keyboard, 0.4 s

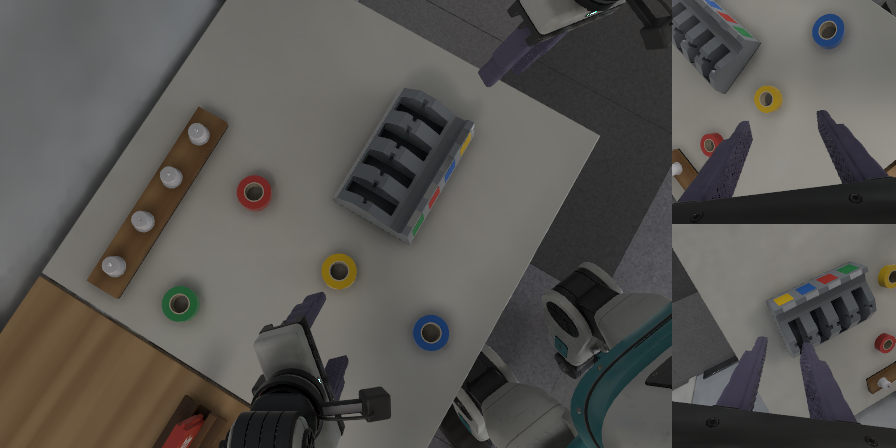R 204 791 338, -29 95 -13, -83 -32 -46, 38. L -17 826 13, 16 91 39, 32 33 -89, 74. Base. Camera 971, -1 98 18, 100 1 0

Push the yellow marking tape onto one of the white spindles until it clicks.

R> a1 f6 s4 k1 e1 j1 L> a15 f48 s14 i4 q24 l8
